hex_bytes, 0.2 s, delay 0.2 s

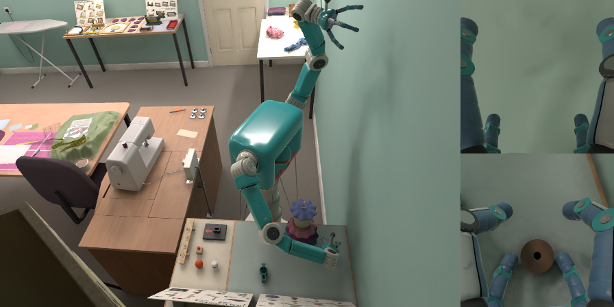R 354 1521 801, 24 72 65, 49 49 -72, 65, tips 0 -39 123, 40 0 123, 0 39 123, -39 0 123. L 392 527 1149, 73 13 -67, -56 -46 -69, 126, tips 0 73 123, 73 0 123, 0 -73 123, -73 0 123. Base. Camera 2326, -8 70 71, 99 11 0

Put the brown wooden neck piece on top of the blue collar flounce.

8008008008008008007C7800800800800800800800800800800800800800800800800800800000800800800800800800800800800800800800800800800
